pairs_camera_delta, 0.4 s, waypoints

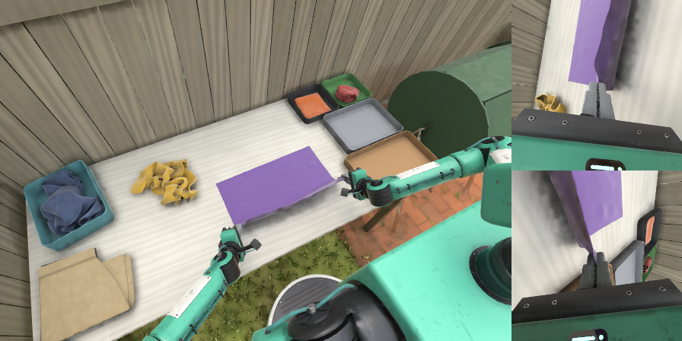R 364 28 1114, -24 -23 94, -29 -91 -30, 2. L -61 208 979, 12 -35 93, 29 91 30, 2. Base. Camera 1067, 2 -53 -85

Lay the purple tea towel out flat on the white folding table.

R: position x=+29 y=+88 z=+19 rotation rx=+8.6 ry=-3.6 rz=+2.5 grip=-1 | L: position x=+32 y=+90 z=+22 rotation rx=+8.8 ry=-3.4 rz=+2.5 grip=-2 | base forward=+0 left=+0 turn_left=+0.0
